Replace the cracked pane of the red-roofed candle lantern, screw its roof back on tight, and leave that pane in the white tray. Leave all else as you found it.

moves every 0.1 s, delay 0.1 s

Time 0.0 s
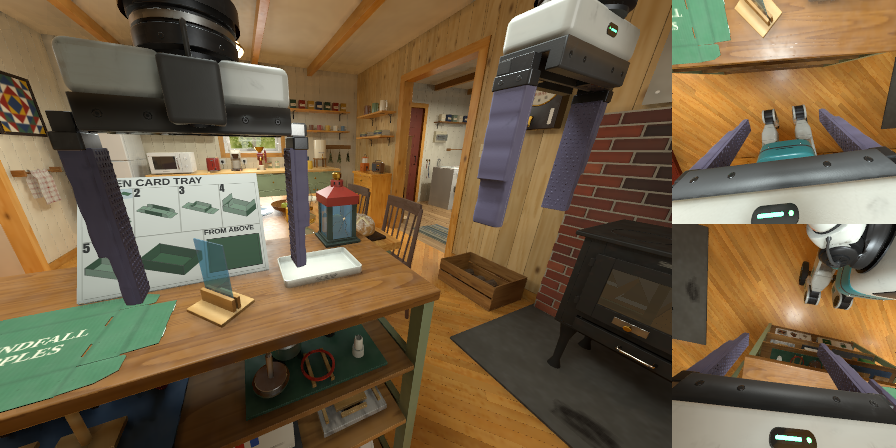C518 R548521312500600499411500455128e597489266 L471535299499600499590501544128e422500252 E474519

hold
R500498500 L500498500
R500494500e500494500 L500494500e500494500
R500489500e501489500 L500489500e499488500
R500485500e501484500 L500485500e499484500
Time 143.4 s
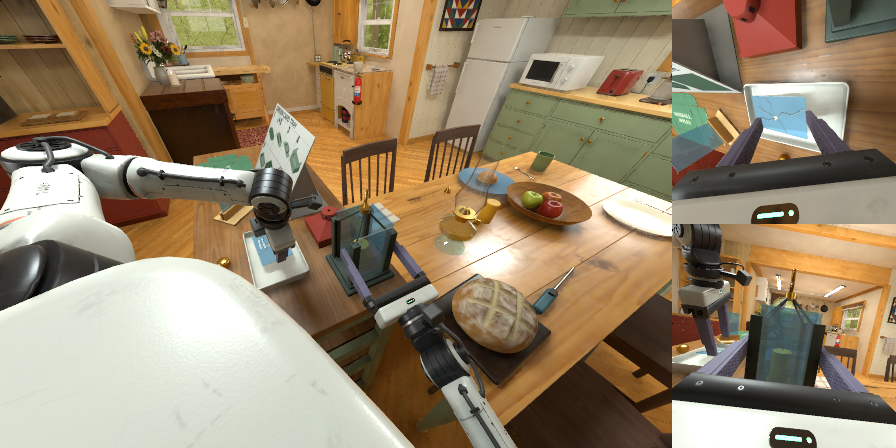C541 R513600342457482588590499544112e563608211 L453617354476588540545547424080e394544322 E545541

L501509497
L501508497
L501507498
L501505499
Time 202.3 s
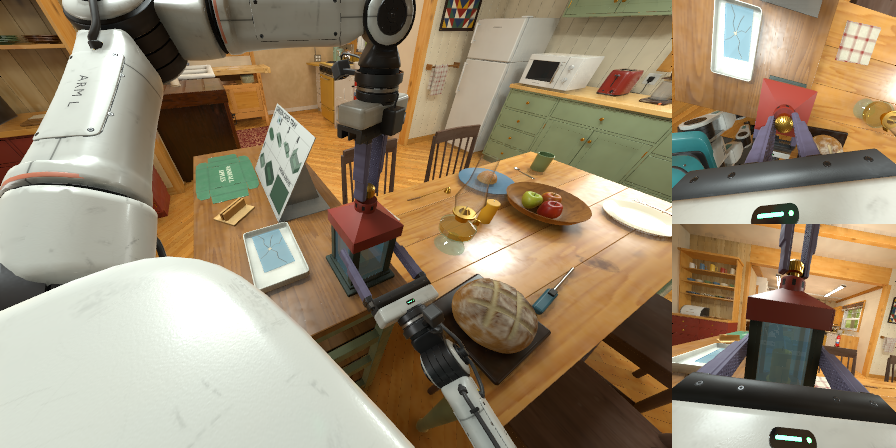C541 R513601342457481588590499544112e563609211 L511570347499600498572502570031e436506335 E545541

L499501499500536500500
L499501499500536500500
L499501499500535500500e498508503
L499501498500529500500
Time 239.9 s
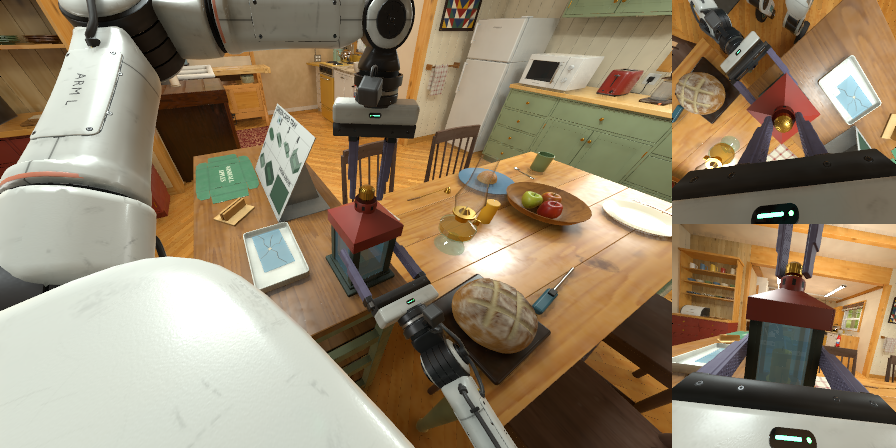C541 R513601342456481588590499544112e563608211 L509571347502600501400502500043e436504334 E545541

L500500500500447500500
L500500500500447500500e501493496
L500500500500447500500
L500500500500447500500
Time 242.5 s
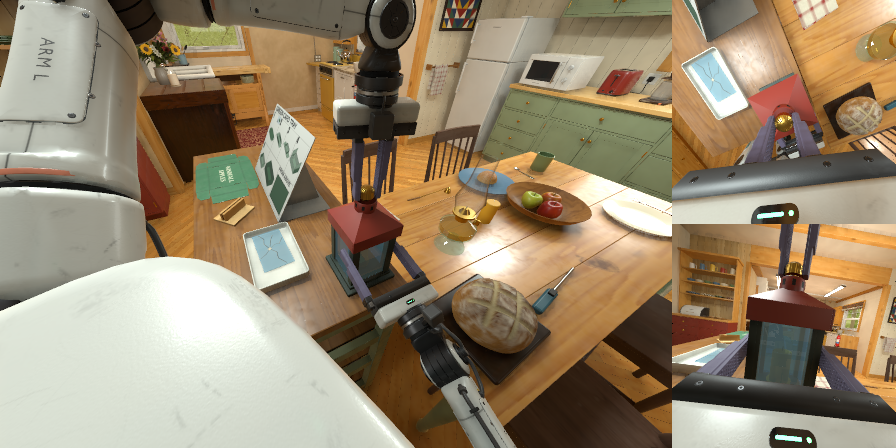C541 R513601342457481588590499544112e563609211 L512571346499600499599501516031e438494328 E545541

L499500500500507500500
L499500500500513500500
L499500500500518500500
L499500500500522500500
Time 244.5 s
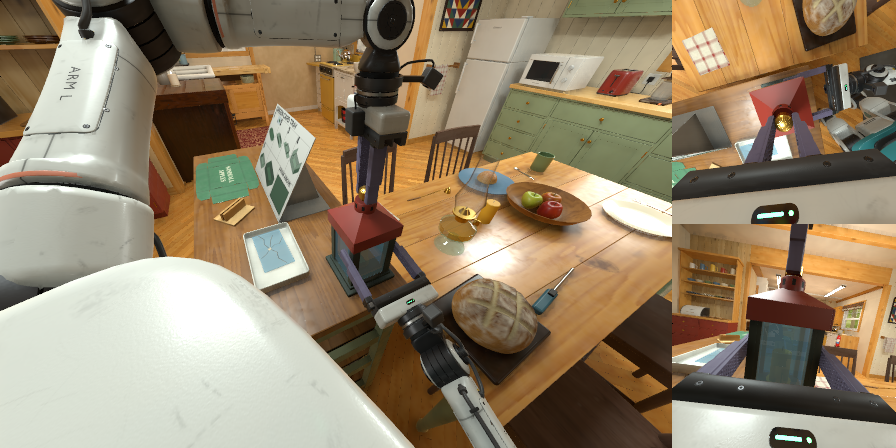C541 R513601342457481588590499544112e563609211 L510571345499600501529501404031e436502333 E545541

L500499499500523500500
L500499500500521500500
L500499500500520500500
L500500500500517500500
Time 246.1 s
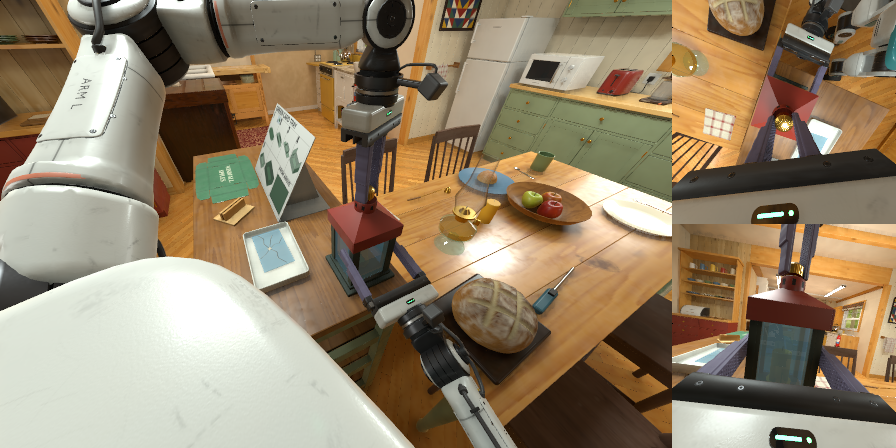C541 R513600342457482588590499544112e563608211 L509571345500600501442501419031e436506335 E545541

L499500500500510500500
hold
hold
L499500500500507500500
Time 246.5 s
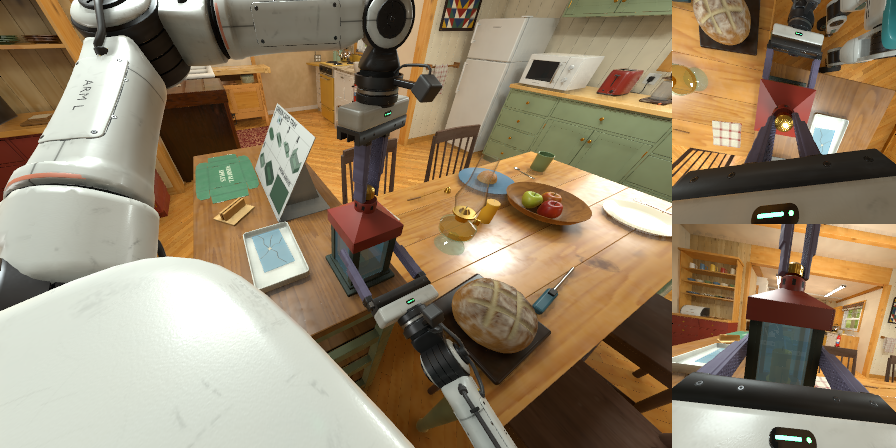C541 R513600342457481588590499544112e563608211 L509571346500600501431501428031e436507335 E545541

L499500500500513500500e499505503
L499500500500516500500
L499500500500516500500
L500500500500516500500
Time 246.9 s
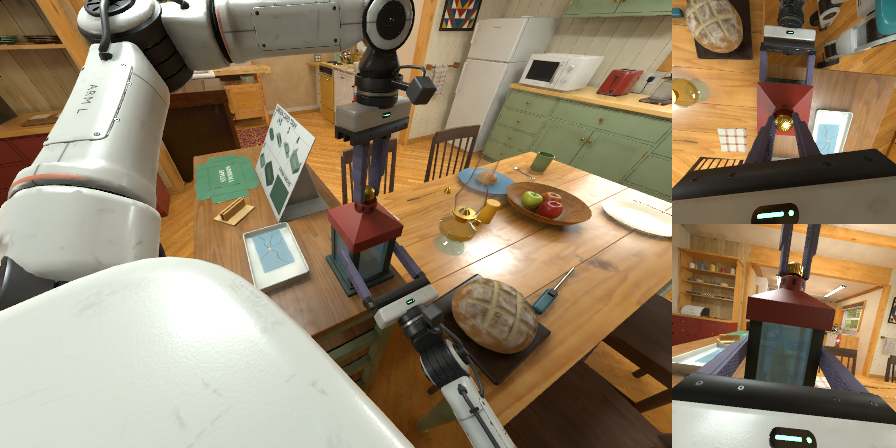C541 R513601342457481588590499544112e563609211 L509571346501600501421501439032e436508336 E545541

L500500499500515500500
L500500499500510500500
hold
hold
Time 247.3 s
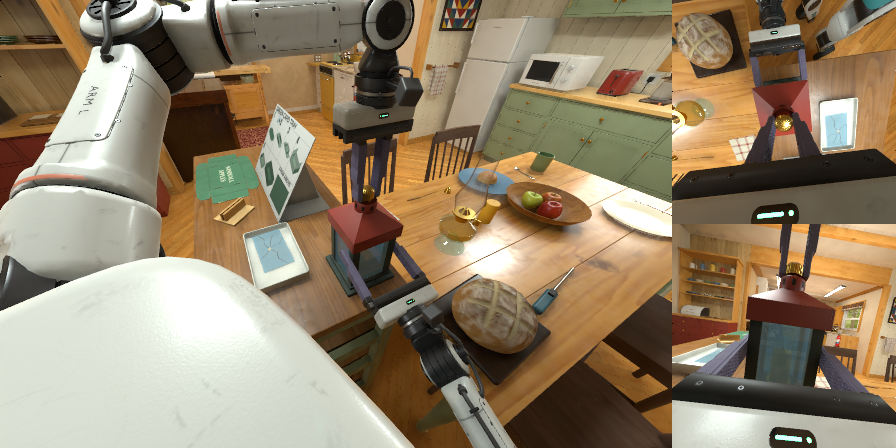C541 R513601342457481588590499544112e563609211 L509571346501600501410502456031e436509336 E545541

L499500500500508500500
L499500500500516500500
L500500499500518500500e499496498
L500500498500518500500
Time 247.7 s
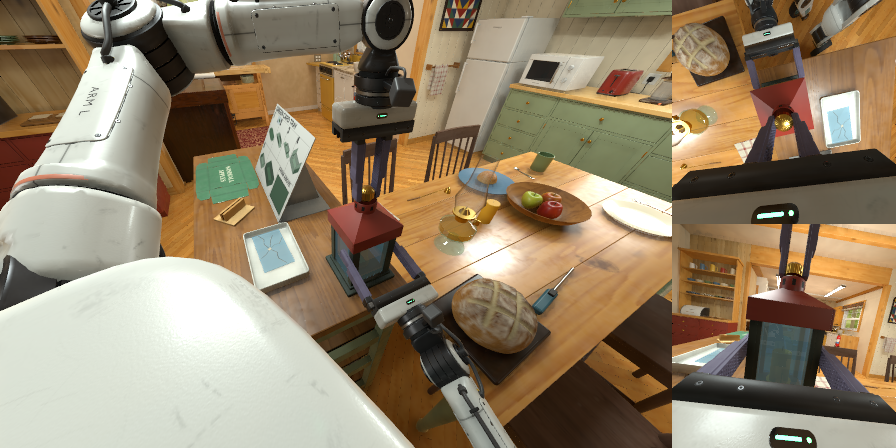C541 R513601342457482588590499544112e563609211 L509571346501600501406502467031e436509336 E545541

L499500499500519500500
L499500499500519500500
L499500499500513500500
hold
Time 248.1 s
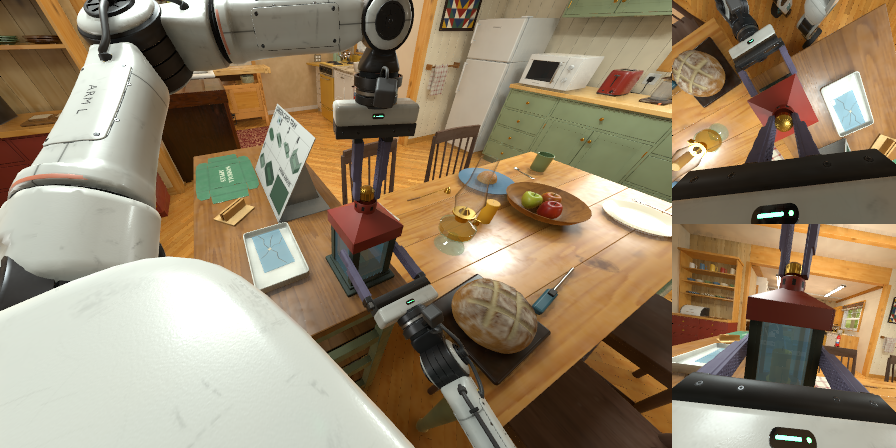C541 R513601342457482588590499544112e563609211 L509571347502600501400502492031e436508336 E545541

hold
L499500500500506500500
L499500499500510500500
L499500499500511501500
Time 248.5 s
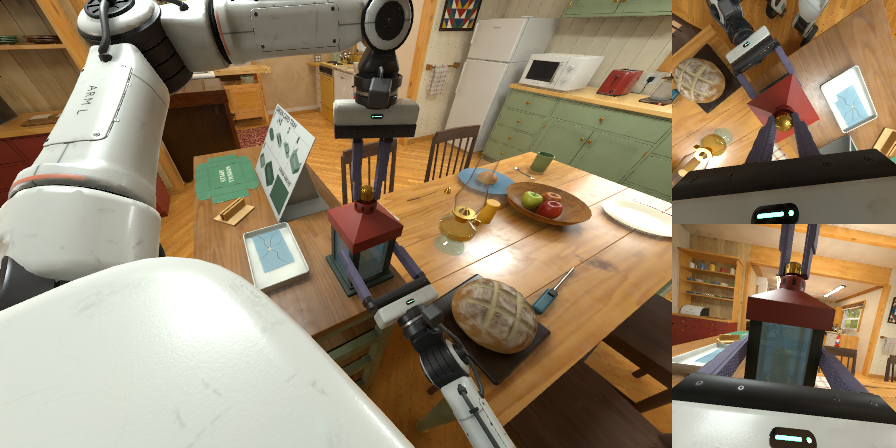C541 R513601342457482588590499544112e563609211 L509571347502600501400502498031e436509336 E545541

L499500499500511501500
L499500499500512500500
L499500500500511500500
L499500500500507500500
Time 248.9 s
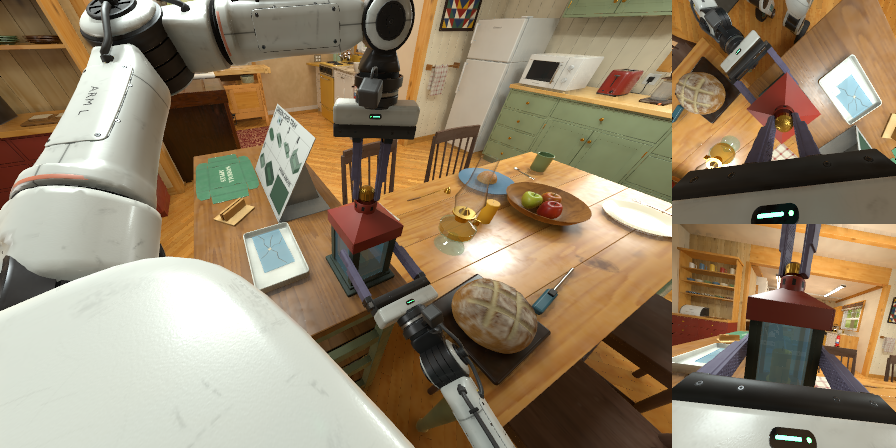C541 R513601342457482588590499544112e563609211 L510571347502600501401502513031e436509336 E545541

hold
hold
L499500500500501500515
L499500500500501500512
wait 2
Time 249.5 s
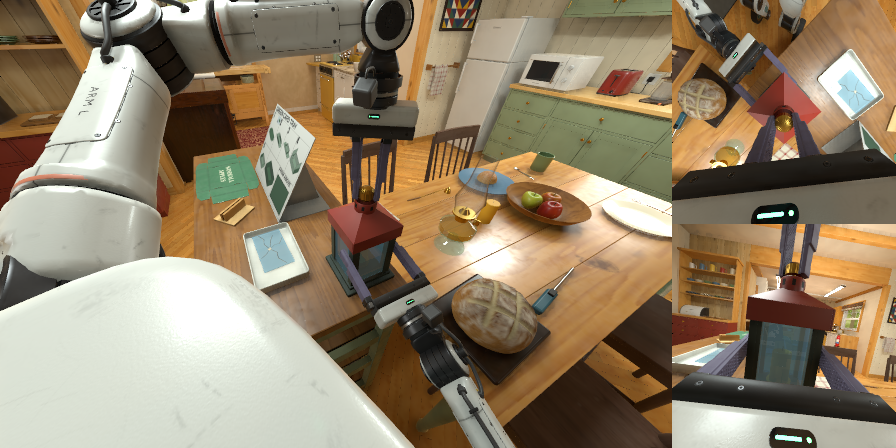C541 R513601342457481588590499544112e563609211 L510571347502600501402502518031e436509336 E545541

L500500500500501500500
hold
hold
hold
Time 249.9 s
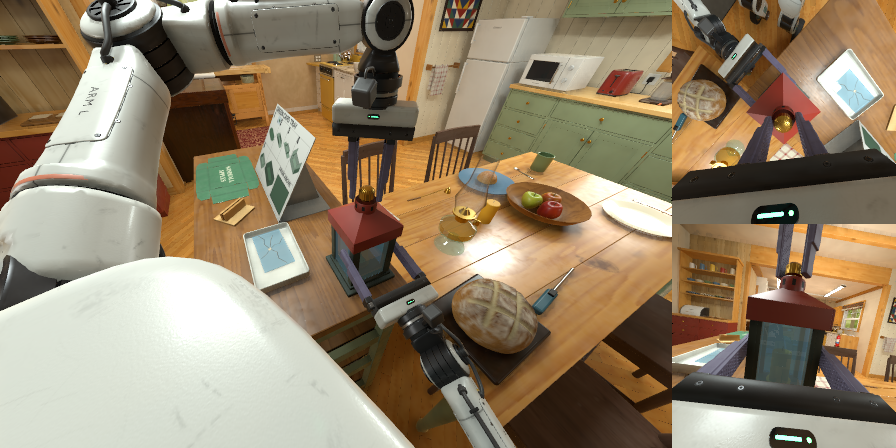C541 R513601342457481588590499544112e563609211 L509571347502600501402502519043e436509336 E545541

hold
L500501500500500500460
L500501500500500500460
L500501501500500500460
hold
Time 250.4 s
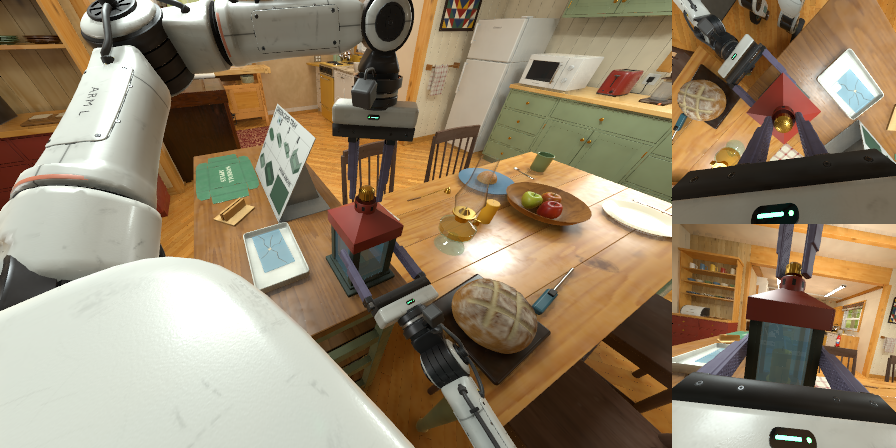C541 R513601342457481588590499544112e563609211 L509571347502600501402502519043e436509336 E545541

L500500500500500500466
hold
L499500500500501500500
L499500500500505500500
L499500500500511500500
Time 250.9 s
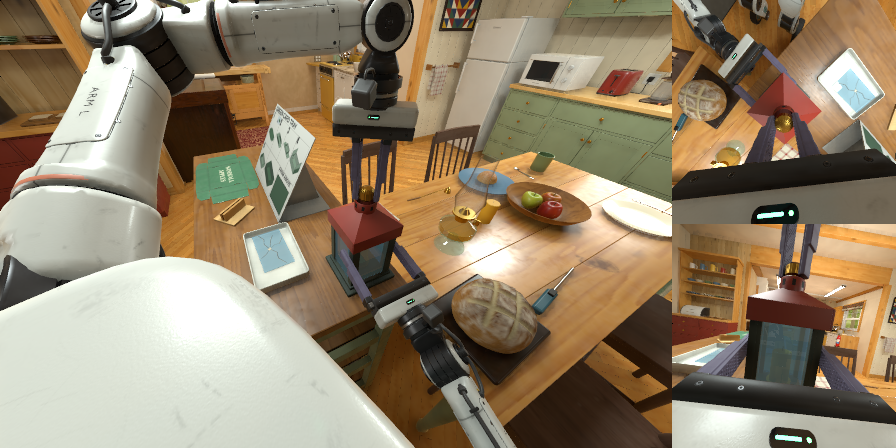C541 R513601342457481588590499544112e563608211 L510572347502600501402502520031e436509336 E545541

L499499500500514500500
L499499500500515500500e500494497
L500499500500515500500
L500499500500514500500
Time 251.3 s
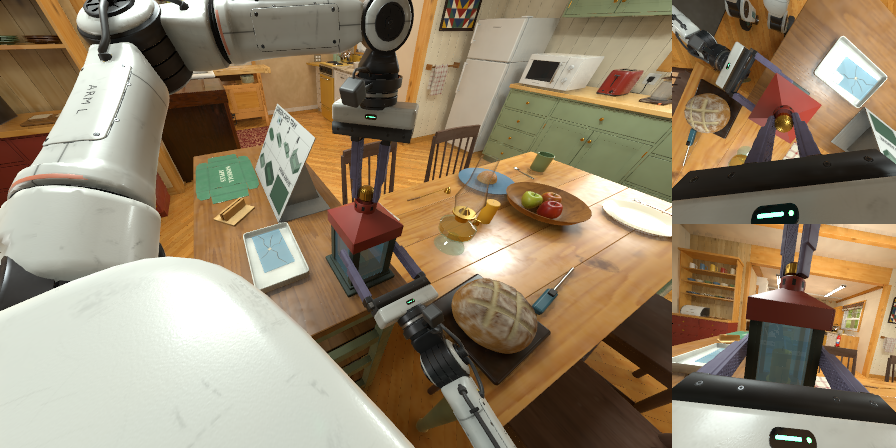C541 R513601342457481588590499544112e563609211 L510571347502600500407502538032e436508336 E545541

L500499500500514500500
L500500501500513500500
L500500500500509500500
hold
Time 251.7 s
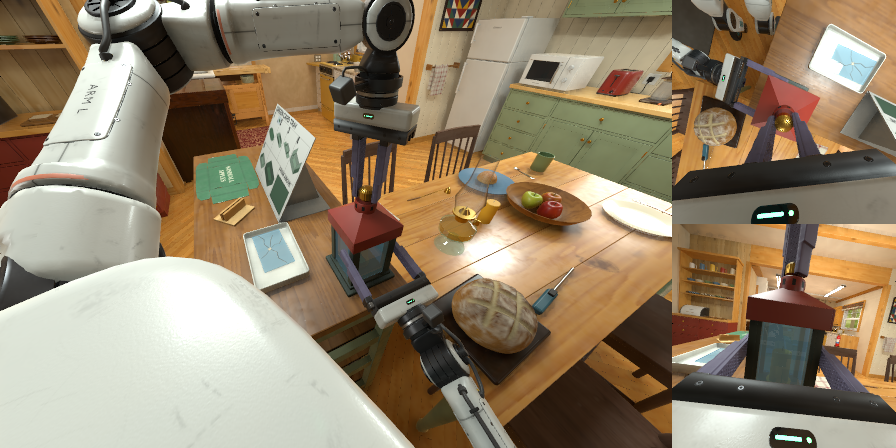C541 R513601342457481588590499544112e563609211 L510571347502600500416502554031e436508336 E545541

hold
R500500500500499500516 L500500500500500500539
hold
hold
hold
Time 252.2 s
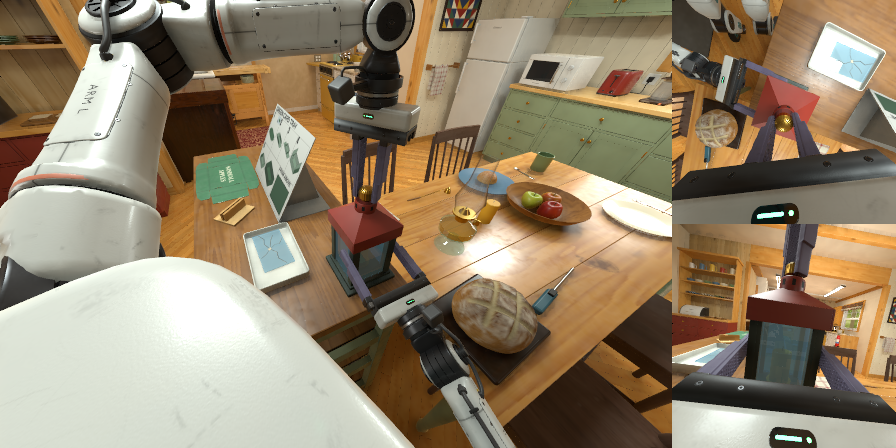C541 R513601342457482588590499544112e563609211 L510571347502600500417502555031e436508336 E545541

hold
hold
R500500500500500500500
hold
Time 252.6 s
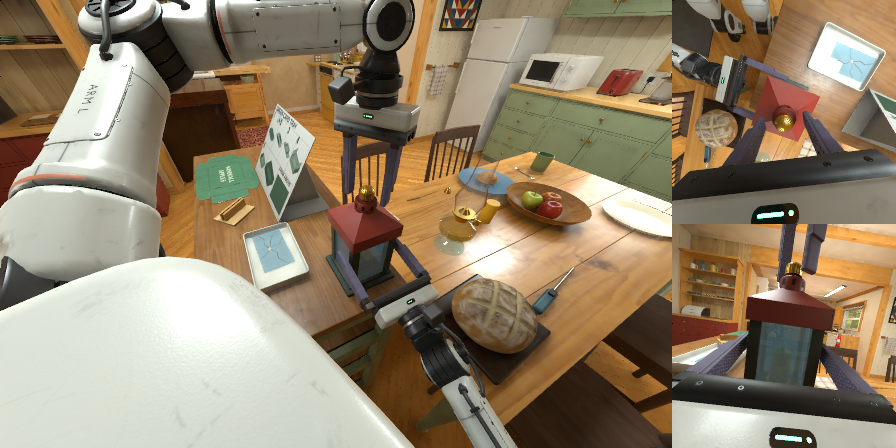C541 R513601342456482588590499544128e563608211 L510571347502600500417502555070e436508336 E545541

hold
R500500498 L500499500
R502500496 L499497500
R504500493 L499495500
R505500490 L500494500
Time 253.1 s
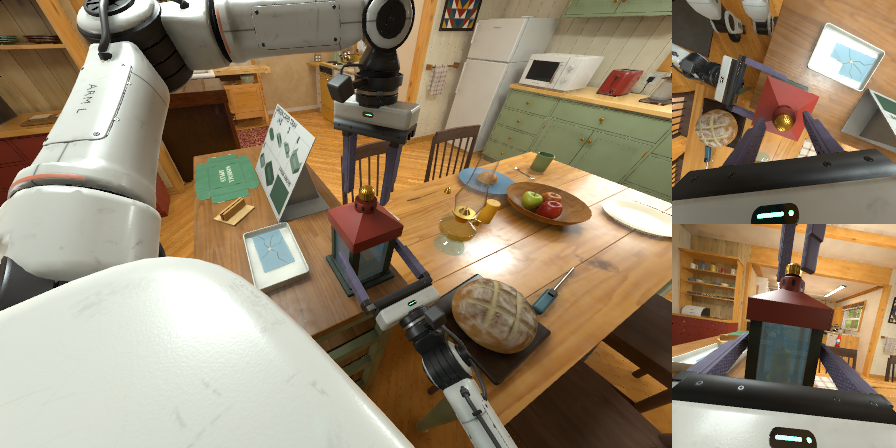C541 R513601341456481588590499544128e564609210 L510571347502600500417502555070e436508336 E545541

R505501487 L501492500
R506500485 L500490500
R509500482 L500488500
R510500480 L501487501
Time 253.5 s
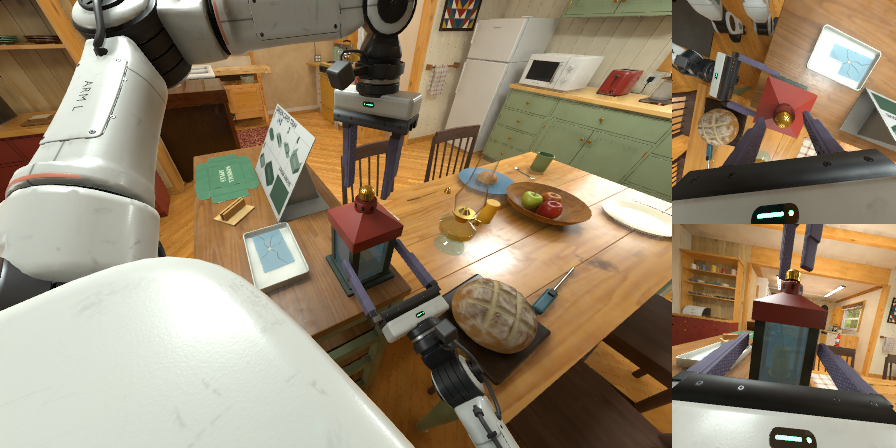C541 R516601335456482588590499544128e566609205 L510567347502600500417502555070e436507335 E545541

R511499478 L501486500
R511498477 L500485500
R511496476 L500485500
R511493477 L500486500
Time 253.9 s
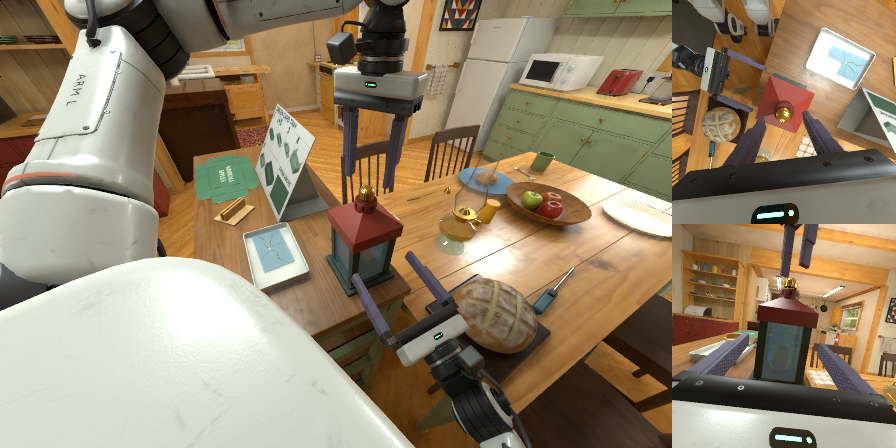C541 R521600325457482588590499544128e571609195 L510560347502600500417502555070e437504334 E545541

R511491478 L500486500
R511490479 L500487500
R510490481 L500488499
R509490483 L499490499
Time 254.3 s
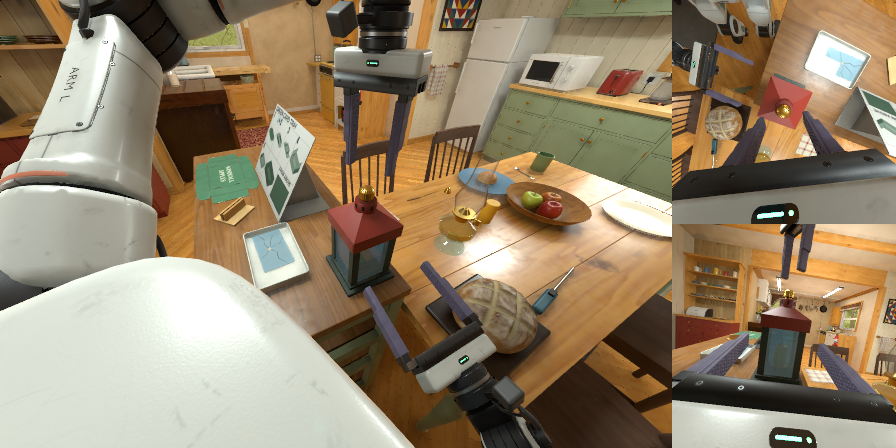C541 R526596315457482588590499544128e577607185 L510554347502600500417502555070e438502333 E545541

R507491486 L499491500
R505492490 L499493501
R504494493 L500495501
R502496496 L500497501
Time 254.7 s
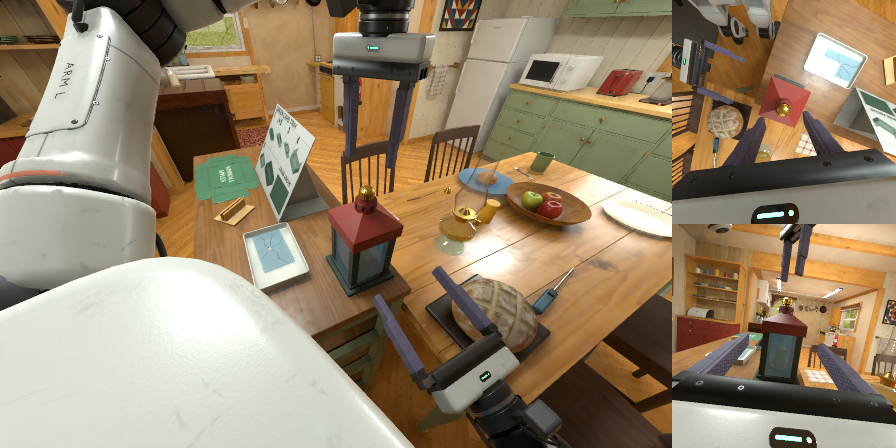C541 R529593310456482588590499544128e580605179 L510551347502600500417502555070e439501332 E545541

R501498498
L500500500
hold
hold
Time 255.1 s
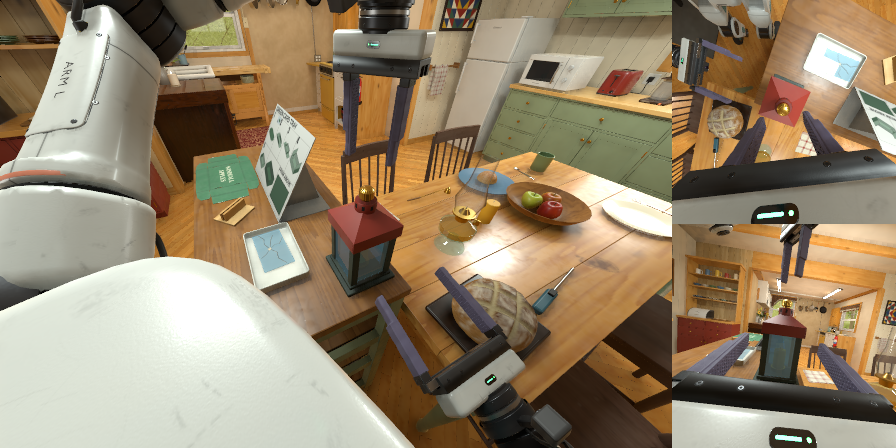C541 R529592309456482588590499544128e581604178 L510550347502600500417502555070e439500332 E545541

hold
hold
hold
hold
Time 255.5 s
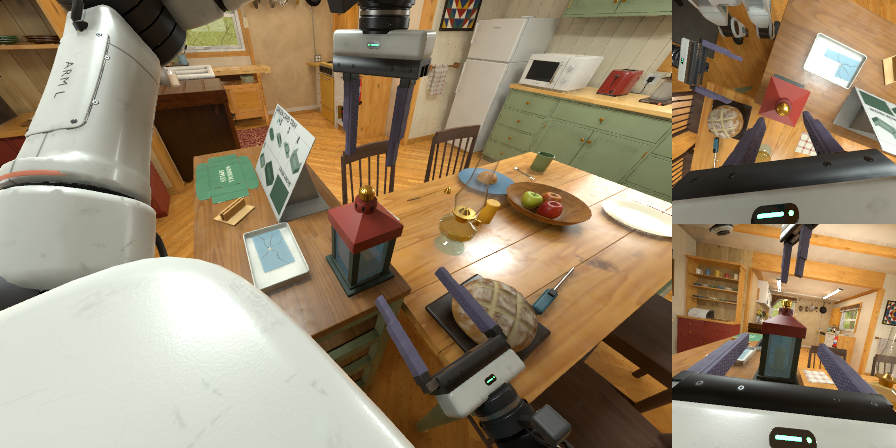C541 R530592309456481588590499544128e581604178 L510550347502600500417502555070e439500332 E545541

hold
hold
hold
hold
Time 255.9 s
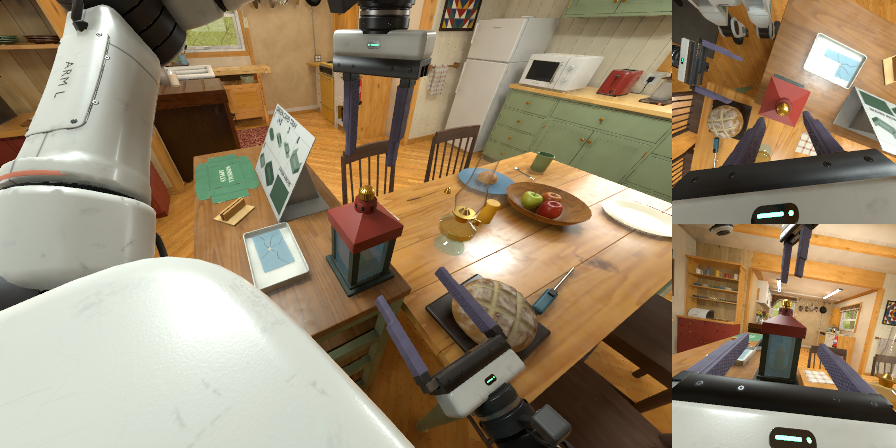C541 R529592309456481588590499544128e581604178 L510550347502600500417502555070e439500332 E545541

done
